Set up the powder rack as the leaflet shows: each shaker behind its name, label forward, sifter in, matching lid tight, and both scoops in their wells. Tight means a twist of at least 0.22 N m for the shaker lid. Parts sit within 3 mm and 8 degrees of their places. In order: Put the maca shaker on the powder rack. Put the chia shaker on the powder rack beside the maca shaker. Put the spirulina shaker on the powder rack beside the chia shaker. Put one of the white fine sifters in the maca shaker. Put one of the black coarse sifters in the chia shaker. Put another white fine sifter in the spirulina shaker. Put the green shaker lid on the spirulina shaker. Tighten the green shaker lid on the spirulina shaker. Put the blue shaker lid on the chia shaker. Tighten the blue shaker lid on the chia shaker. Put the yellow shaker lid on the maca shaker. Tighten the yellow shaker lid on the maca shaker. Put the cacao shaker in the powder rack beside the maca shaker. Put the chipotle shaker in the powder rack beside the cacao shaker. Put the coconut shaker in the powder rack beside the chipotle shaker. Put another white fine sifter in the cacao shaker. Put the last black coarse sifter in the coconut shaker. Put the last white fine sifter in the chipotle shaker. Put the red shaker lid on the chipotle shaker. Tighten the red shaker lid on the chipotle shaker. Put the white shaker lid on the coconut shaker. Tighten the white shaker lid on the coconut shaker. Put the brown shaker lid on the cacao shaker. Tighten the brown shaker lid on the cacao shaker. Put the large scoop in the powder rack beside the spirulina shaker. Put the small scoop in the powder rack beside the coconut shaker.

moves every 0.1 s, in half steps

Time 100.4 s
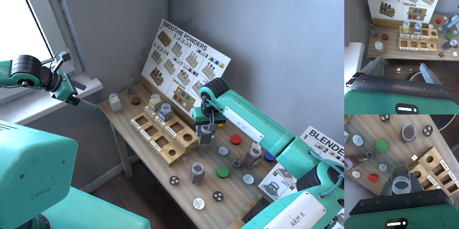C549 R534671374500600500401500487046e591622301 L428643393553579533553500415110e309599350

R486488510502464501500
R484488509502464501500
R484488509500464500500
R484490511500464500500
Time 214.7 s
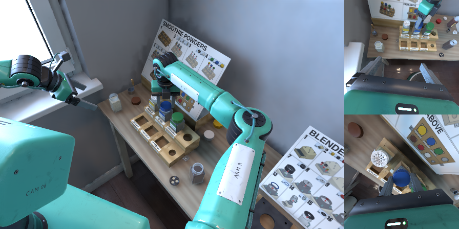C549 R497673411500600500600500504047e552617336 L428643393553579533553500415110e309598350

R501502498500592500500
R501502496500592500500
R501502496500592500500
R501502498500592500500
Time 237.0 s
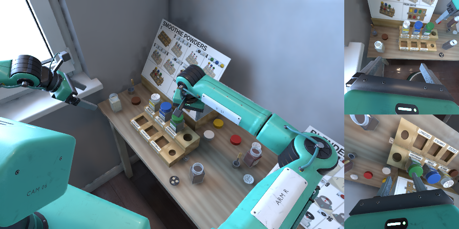C549 R520665389504599517404500527058e582615313 L428643393553579533553500415110e309598350

R535498463508466498500
R536498465508466498500
R537500469508464500500
R542504480507464502500
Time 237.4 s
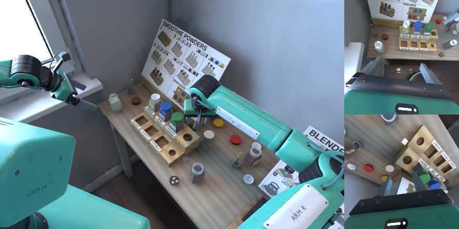C549 R528665382500597524400500500058e591616301 L428643393553578533553500415110e309598350

R547508491507466502500
R552514502509466502500
R558520513509466502500
R563526526509466502500
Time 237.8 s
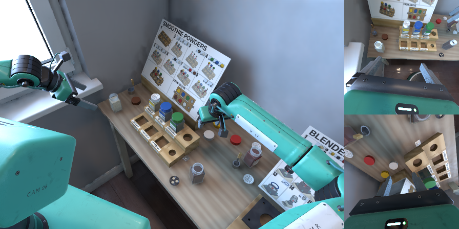C549 R538667382493596528403500476058e597619290 L428643393553579533553500415110e309598350

R566528535509466504500
R568532541509466504500
R565532544509468504500e498518501
R556536542509474504500
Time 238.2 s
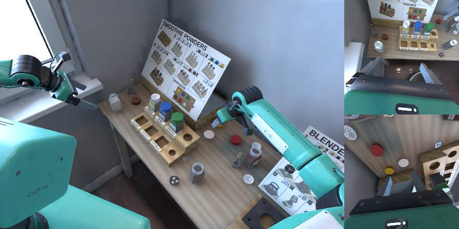C549 R554675391482593531414500450058e598624287 L428643393553579533553500415110e309598350

R543538542507478504500
R528542540505482503500
R515542539504488501500
R507542533502494499500
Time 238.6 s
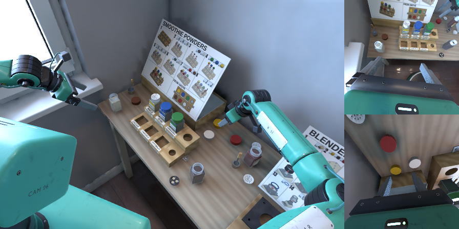C549 R561685401475592532421500438058e595629292 L428643393553579533553500415110e309598350

R502540530502498499500
R497536526
R496532522
R497528520
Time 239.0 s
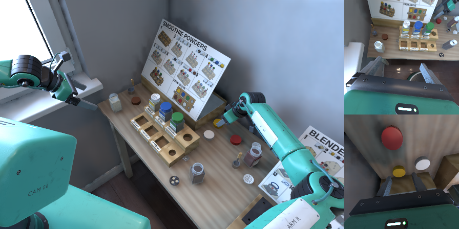C549 R561693407475591532422500437058e591633298 L428643393553579533553500415110e309598350

R497524518
R496518516
R495514512
R498508507
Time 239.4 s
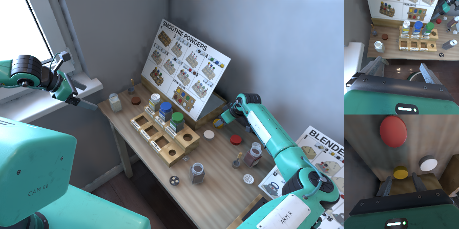C549 R561698411475591532422500437058e588636302 L428643393553579533553500415110e309598350

R501504504
hold
hold
hold
R498500499
